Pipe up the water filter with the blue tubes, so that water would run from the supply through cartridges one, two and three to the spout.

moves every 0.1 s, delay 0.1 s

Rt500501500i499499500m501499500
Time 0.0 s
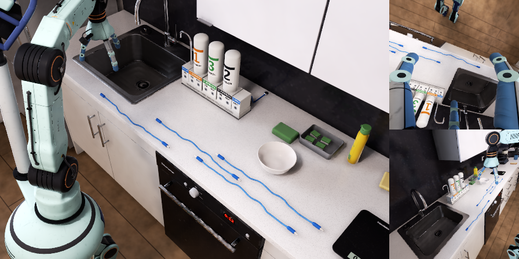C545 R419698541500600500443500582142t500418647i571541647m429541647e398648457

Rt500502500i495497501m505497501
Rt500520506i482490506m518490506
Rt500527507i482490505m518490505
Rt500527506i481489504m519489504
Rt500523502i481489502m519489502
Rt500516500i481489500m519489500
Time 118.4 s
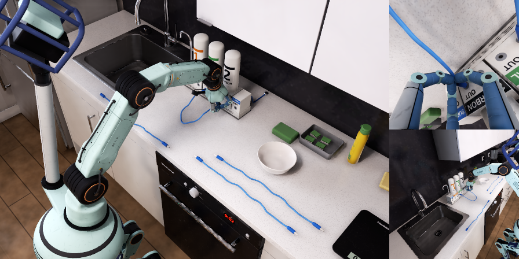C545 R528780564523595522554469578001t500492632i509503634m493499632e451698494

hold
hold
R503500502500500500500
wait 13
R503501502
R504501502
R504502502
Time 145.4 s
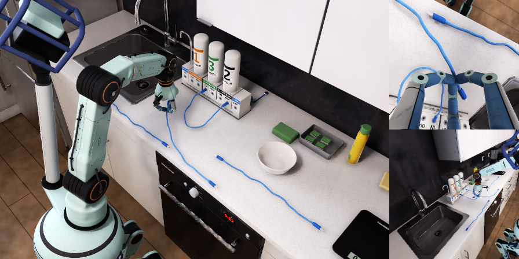C545 R471771551500600502446498584000t500493633i509506634m493501632e427682479

R497501519501516500500
R498501518501516500500
R499502517501516500500
R501501517501516500500
R502500517501515500500
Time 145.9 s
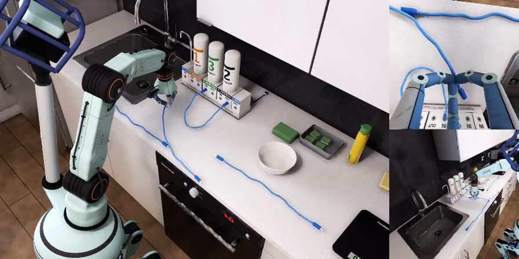C545 R470772561501600504473497596000t500493633i509506634m493501632e429684485

R503501517501515500500
R505502517501516500500
R506503516501516500500
R507504517501516500500
R510505518501516499500
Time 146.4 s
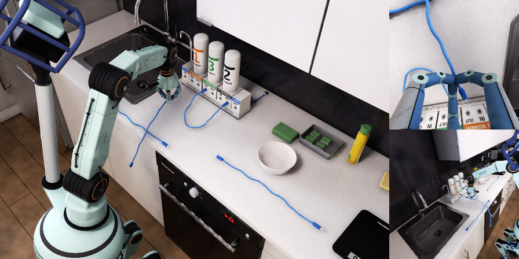C545 R473773570502600505503495600000t500493633i509506634m493501632e432688492

R513507520501516499500
R516509521501516500500
R519510522501516500500
R519512522501514499500
R518512519501513499500
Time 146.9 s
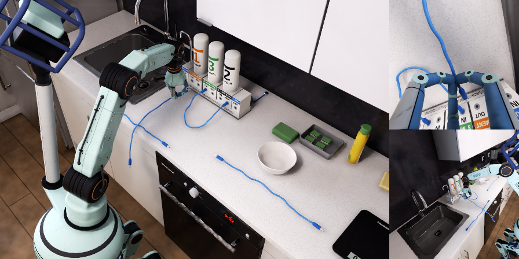C545 R482778581504600505532494595000t500493633i509506634m493500632e438697504

R514509515501510499500
R511506511501507499500
R506503506
R502500502501501500500
hold
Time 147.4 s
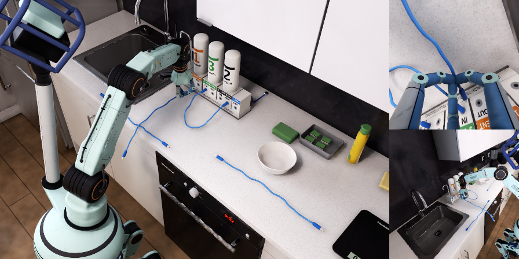C545 R487781586505600505542493590000t500493633i509506634m493500632e441702508

hold
hold
hold
hold
hold
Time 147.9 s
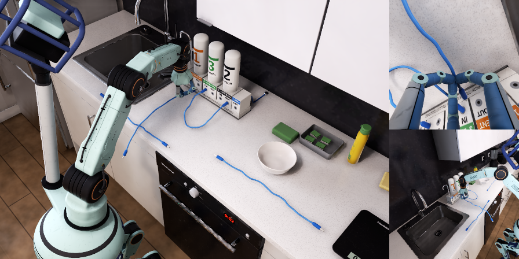C545 R487781586505600505542493590000t500493633i509506634m493500632e441702508

hold
hold
hold
hold
hold
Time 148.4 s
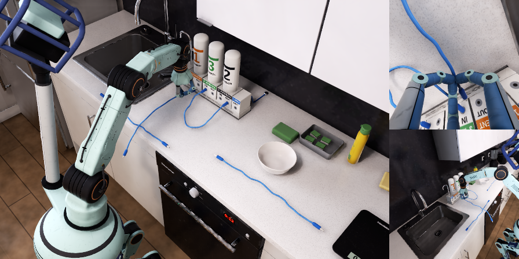C545 R487781586505600505542493590000t500493633i509506634m493500632e441702508

hold
hold
hold
hold
hold
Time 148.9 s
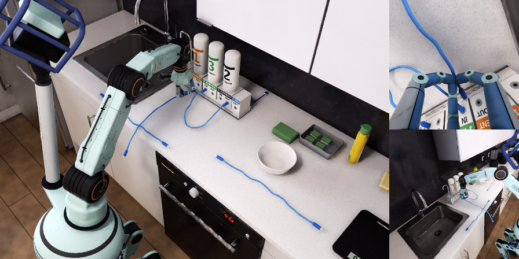C545 R487781586505600505542493590000t500493633i509506634m493500632e441702508

hold
hold
hold
hold
hold
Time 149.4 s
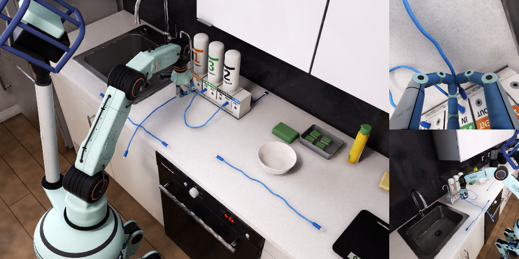C545 R487781586505600505542493590000t500493633i509506634m493500632e441702508

hold
hold
hold
hold
hold
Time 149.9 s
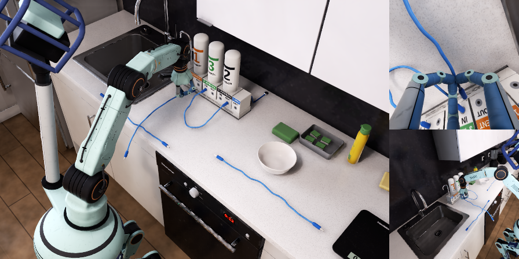C545 R487781586505600505542493590000t500493633i509506634m493500632e441702508

hold
hold
hold
hold
hold
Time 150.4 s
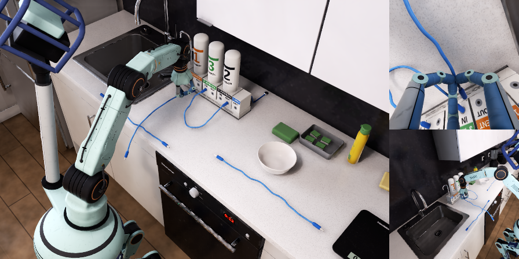C545 R487781586505600505542493590000t500493633i509506634m493500632e441702508

hold
hold
hold
hold
hold
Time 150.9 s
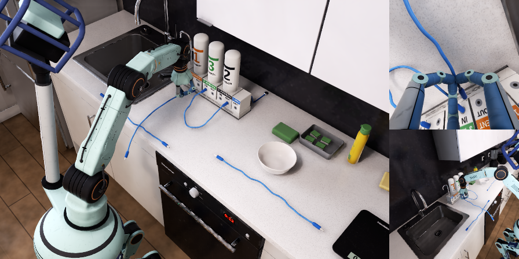C545 R487781586505600505542493590000t500493633i509506634m493500632e441702508

hold
hold
hold
hold
hold
